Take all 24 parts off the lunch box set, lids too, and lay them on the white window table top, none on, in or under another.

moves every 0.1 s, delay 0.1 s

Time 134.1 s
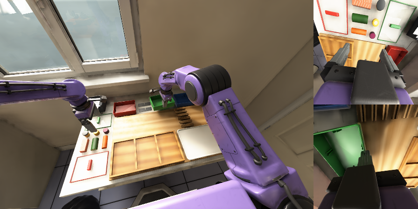C547 R517645382500600498523499403002e535549309 L421620327500600500480500598094e411520257

R504534518 L500500499
R501529508
R500519503
hold
R500504500501500500500
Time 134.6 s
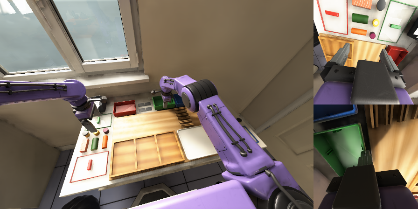C547 R518654385500600499520500402002e536560313 L421620327500600500480500598094e411520257

hold
hold
hold
R500500500500500500540
R500499500500500500540
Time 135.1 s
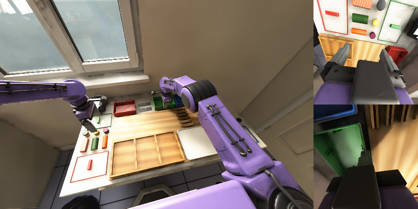C547 R518654385500600500520500402002e536559313 L421620327500600500480500598094e411520257

R500492500500500500540
R501482499500500500540
R503468495500500500540
R507457488500500500523
R516450474
